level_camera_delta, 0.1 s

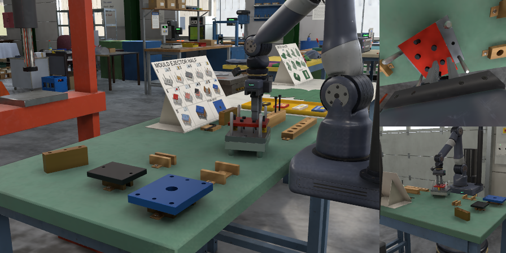R 215 287 1342, 1 100 0, 45 0 89, 22. Base. Camera 1252, 0 23 97, 100 1 0

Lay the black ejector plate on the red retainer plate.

R498483499500500500500
